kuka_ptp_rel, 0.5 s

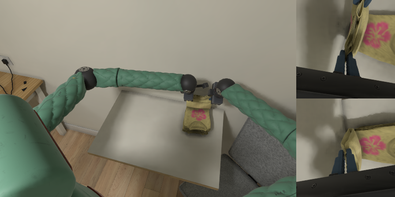R joints 88 54 -98 100 75 -51 -53, 890 -284 179, 45 24 -86, -85 -18 -49, 7. L joints 80 12 -88 89 51 -81 -1, 869 -169 180, 50 -3 -86, -85 -18 -49, 6. Torso joints 701. Base. Camera 47 -284 1017, 62 29 -73, 38 -92 -4

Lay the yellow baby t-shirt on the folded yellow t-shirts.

R: PTP_REL {A1 -2.06, A2 2.43, A3 -0.28, A4 3.78, A5 -5.95, A6 3.26, A7 3.74}
R: GRIP(4.0)
L: PTP_REL {A1 -0.83, A2 0.13, A3 -2.23, A4 3.21, A5 -4.38, A6 -0.13, A7 3.90}
L: GRIP(0.0)
SET_torso({t1 4.0})
